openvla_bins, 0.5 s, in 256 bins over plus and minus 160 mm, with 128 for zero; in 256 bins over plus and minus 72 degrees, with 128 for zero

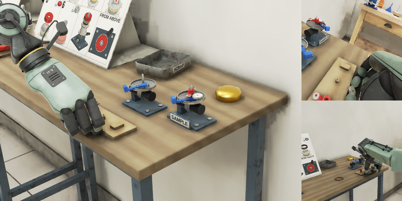R -130 60 1006, 25 79 56, 63 31 -71, 7, tips 22 38 128, 24 76 130, 8 52 86, -13 49 76. Camera 484, -5 -90 -43

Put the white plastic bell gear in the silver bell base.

128 127 127 128 128 128 12 128 127 127 128 127 128 128 128 126 128 128 126
